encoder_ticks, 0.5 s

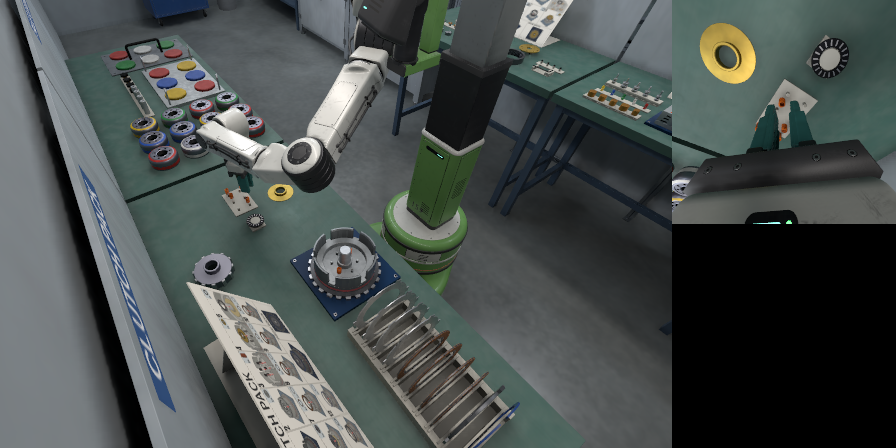R joints -32 68 103 104 -65 -84 -30, 685 -175 949, 0 1 -100, 73 69 0, 19. Torso joints 576. Base. Camera 943 669 1721, -39 -53 -75, -81 58 1
1689,2817,3225,3229,1310,1098,1710,19,576,0,0,2048

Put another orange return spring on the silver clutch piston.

1716,2784,3250,3170,1341,1139,1761,19,577,0,0,2048
